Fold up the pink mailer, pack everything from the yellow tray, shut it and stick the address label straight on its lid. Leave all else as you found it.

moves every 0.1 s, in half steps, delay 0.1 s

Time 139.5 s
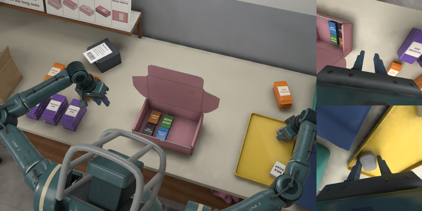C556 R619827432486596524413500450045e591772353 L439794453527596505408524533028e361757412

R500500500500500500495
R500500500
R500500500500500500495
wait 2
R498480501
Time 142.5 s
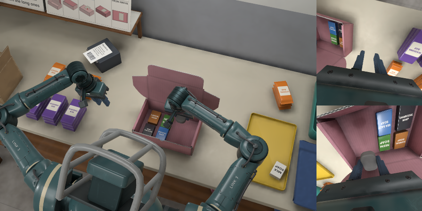C556 R516807444509596526406500533039e567759381 L439794453527596505408524533028e361757412

R501548502
R499594503e503540501
R500606500
R500580500500500500514
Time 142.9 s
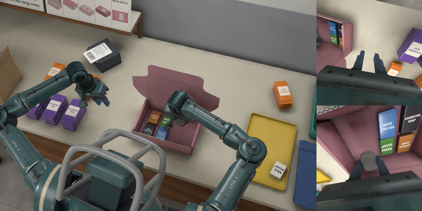C556 R516816444510596526406500533039e567763381 L439794453527596505408524533028e361757412

R499546498500502500512
R500516500
hold
hold
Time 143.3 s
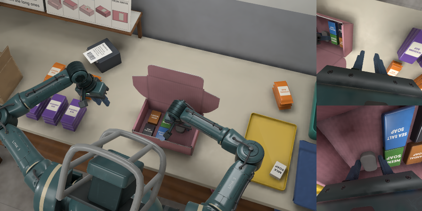C556 R516827444510596526406501534051e567768381 L439794453527596505408524533028e361757412

hold
R498478501
R495452498500496500500
R475422487497480499500
R462404474492462497500
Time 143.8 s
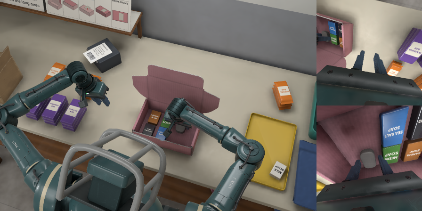C556 R515823444510596526406501533051e567766381 L439794453527596505408524533028e361757412

R472406447489452496500e508448490
R498424424488450497500e534456469
R541446411488452497500
R576462411488452497503
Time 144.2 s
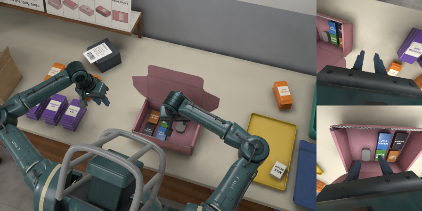C556 R510804434504598522400504502051e569757379 L439794453527596505409524533028e361757412

R600478415488452497500
R610488424488450497505
R617498434488450497500
R619508439487450495504e556512400
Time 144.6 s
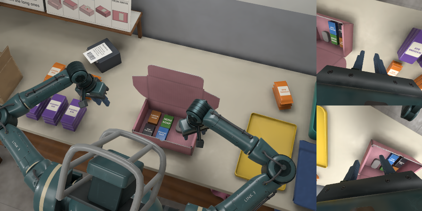C556 R529798416500599515406505466059e586757361 L439794453527596505409524533028e361757412

R619520444487452495500
R619530448487452495505
R620534459488450497500
R619532468489454496505
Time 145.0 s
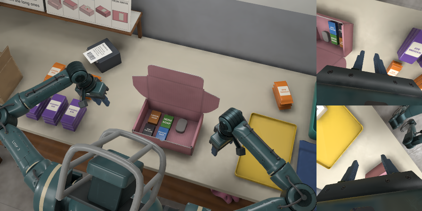C556 R555801404499600506424503435068e596761340 L439794453527596505409524533028e361757412

R622526473494470496500
R623520475497486497503
R626518478e504502452
R625518480e503500459
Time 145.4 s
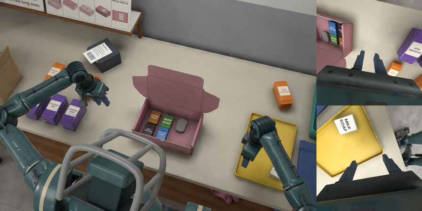C556 R580807398500600500442500419076e599764326 L439794453527596505408524533028e361757412

R610514481
R587512483
R548506489
R516502497
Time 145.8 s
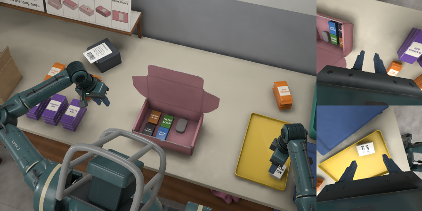C556 R603810394500600500442500419076e599765320 L439794453527596505408524533028e361757412

hold
hold
hold
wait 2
R503538501500498500500
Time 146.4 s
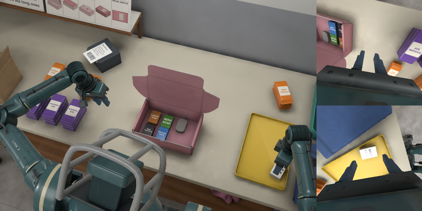C556 R605811393500600500442500419076e599765319 L439794453527596505408524533028e361757412

R506576499501496502500
R504582498
R500562500
R498534501
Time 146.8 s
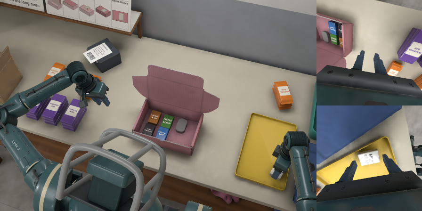C556 R606822393499600500443500418076e599768318 L439794453527596505408524533028e361757412

hold
hold
R500500500500500500495
R500500500
